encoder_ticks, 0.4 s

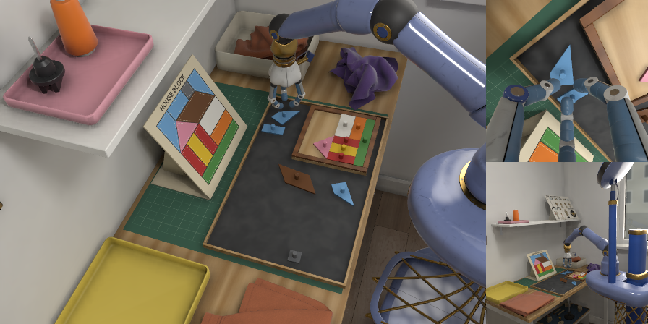R joints 8 58 -3 65 3 57 -139, 648 -100 79, 0 0 -100, -61 79 0, 21, tips 0 -19 147, 16 9 146, -16 9 146. Torso joints 529. Base. Camera 134 822 1092, 38 -51 -77, -85 -52 -8
2138,2711,2011,2783,2084,2701,468,21,0,-19,147,16,9,146,-16,9,146,529,0,0,2048

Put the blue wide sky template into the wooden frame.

2147,2731,2022,2749,2075,2710,431,22,0,-19,147,16,9,146,-16,10,146,529,0,0,2048
